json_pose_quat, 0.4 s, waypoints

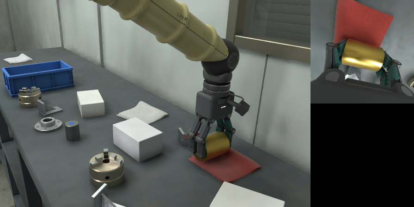R 850 -560 840, -2 0 -100, -100 1 2, 80. Camera 361 -1016 1219, 53 76 -37, 83 -56 1
{"arm": {"position": [0.850, -0.560, 0.840], "rotation": [0.006, 0.705, -0.709, -0.006], "gripper": 0.080}}

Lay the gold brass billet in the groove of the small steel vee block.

{"arm": {"position": [0.841, -0.529, 0.894], "rotation": [0.006, 0.804, -0.594, -0.003], "gripper": 0.070}}
